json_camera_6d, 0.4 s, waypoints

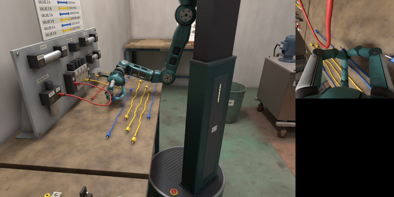R -183 6 1061, -13 94 -31, 16 33 93, 8, tips 0 -4 133, 14 8 137, -14 8 137. Base. Camera 1290, -2 -91 -42
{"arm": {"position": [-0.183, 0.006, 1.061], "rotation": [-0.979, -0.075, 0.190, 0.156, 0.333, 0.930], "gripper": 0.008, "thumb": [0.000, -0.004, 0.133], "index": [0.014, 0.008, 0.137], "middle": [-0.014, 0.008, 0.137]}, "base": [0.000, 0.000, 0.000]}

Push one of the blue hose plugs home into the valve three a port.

{"arm": {"position": [-0.156, 0.003, 1.041], "rotation": [-0.918, -0.202, 0.342, 0.204, 0.501, 0.841], "gripper": 0.000, "thumb": [0.000, -0.002, 0.132], "index": [0.003, 0.002, 0.129], "middle": [-0.004, 0.002, 0.129]}, "base": [0.000, 0.000, 0.001]}
